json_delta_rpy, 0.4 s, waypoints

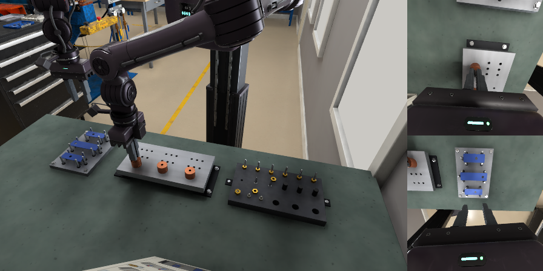R 403 -284 183, 0 0 -100, 34 -94 0, 34. L 451 -46 80, 0 0 -100, -97 -23 0, 5. Base. Camera 824 395 571, -69 -38 -61, -49 87 0

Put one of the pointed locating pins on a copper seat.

{"right": {"position": {"x": -0.4, "y": 0.1, "z": 0.0}, "rotation": {"roll": -0.1, "pitch": 0.0, "yaw": 0.0}}, "left": {"position": {"x": -0.1, "y": 0.0, "z": -6.5}, "rotation": {"roll": 0.0, "pitch": -0.1, "yaw": 0.0}, "grip": 0.00}, "base": {"forward": -0.1, "left": 0.1, "turn_left": 0.0}}
